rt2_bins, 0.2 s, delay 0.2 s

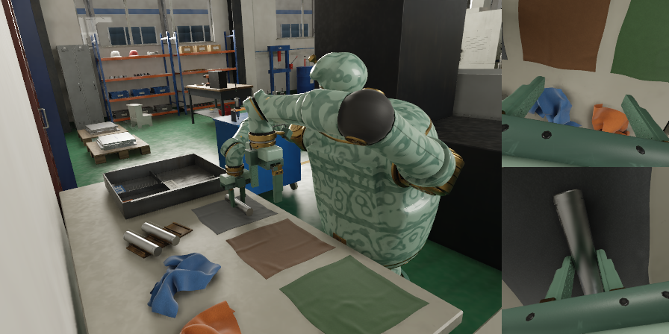R 335 -372 35, 0 0 -100, -100 -7 0, 32. L 412 -1 236, 0 0 -100, 0 100 0, 110. Base. Camera 790 693 570, -42 -85 -32, -89 46 -7

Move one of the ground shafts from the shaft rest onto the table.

0 127 128 126 128 128 128 203 128 128 128 128 128 128 0 128 128 128
